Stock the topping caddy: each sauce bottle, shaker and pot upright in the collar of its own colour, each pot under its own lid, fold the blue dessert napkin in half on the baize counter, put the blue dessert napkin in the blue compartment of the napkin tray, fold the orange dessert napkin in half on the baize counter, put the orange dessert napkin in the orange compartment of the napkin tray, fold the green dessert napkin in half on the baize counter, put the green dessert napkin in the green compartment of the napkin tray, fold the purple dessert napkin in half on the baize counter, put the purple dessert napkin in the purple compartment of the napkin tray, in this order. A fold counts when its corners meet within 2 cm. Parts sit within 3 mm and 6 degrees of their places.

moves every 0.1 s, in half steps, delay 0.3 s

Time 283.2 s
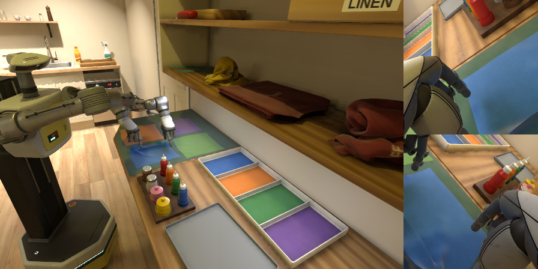C527 R409657519501600499573499432048t512508634i517596636m506547581r489543571e396576457 L452665541499600498447501585050t511494634i516402636m507453580r489456571e379636621

R515516453500528500500t500499500i500499500m500499500r499500500 L518500463t500492500i500509500m500500498r500500499
R513522459500524500500t500501500i500499500r499500500 L514508467500504498500t500501500i500501500m499500500r500500501
R510528467500518500500m500500501r500500501 L514512473t500494500i500507500m500500499r500500499
R505534478498512500500 L509518481t500502500i500497500m500500501r500500501
R501532488 L503524490500500500500
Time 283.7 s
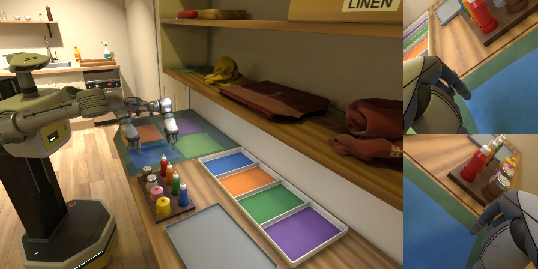C527 R414662507500600500554500416043t512510634i517591636m506547580r489543571e396577451 L457665532499600499451501587040t512488634i516411635m507453579r489456571e385636612

R500528496 L500524496m500500501
R498522498 L500518498t500502500
R496512498 L500508498
L498502498
hold
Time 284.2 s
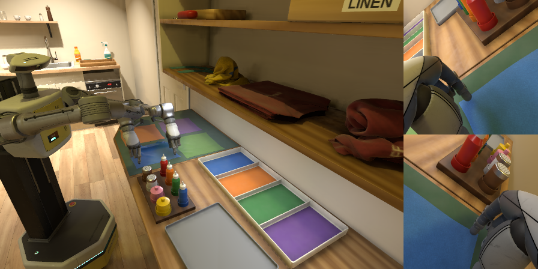C527 R415671503500600499548499412043t512510634i517592636m506547581r489543572e398582451 L460671528500600499452501588042t512489634i516409635m507453580r489456572e386638609

hold
hold
L498500498
R498500498
R498502498 L498502498
L498502498
